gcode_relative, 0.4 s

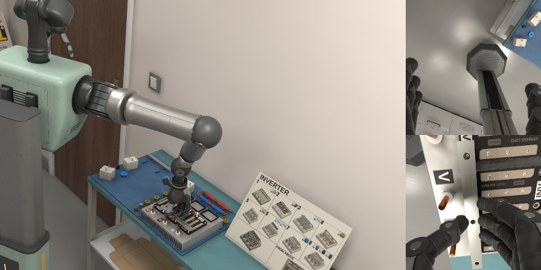R 234 -475 91, 4 -2 -100, 90 -43 4, 10, tips 0 -15 144, 23 13 146, 0 13 146, -23 13 146. L 438 209 547, 0 0 -100, 0 -100 0, 126, tips 0 76 145, 23 -74 147, 0 -74 147, -23 -74 147. Base. Camera -1084 -878 1239, 84 22 -49, 33 -93 14

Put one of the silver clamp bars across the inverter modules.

T1 G91 G1 X-0.5 Y0.4 Z-10.8 A0.0 B0.0 C0.0 S0.0
